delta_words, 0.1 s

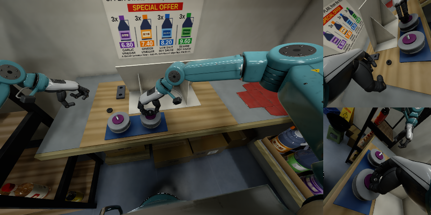R -53 421 339, 0 100 0, -100 0 0, 25, tips 16 26 124, 24 65 126, 6 66 125. L -370 383 365, 0 100 0, -65 0 -76, 18, tips 17 -23 107, 17 -70 108, 6 -43 74. Base. Camera 526, 0 75 66, 100 0 0

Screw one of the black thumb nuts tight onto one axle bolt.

R right 1 ccw 22 close 16t501516496i499491498m500494498 L right 0t499501500i500499500m500500500 B500500500
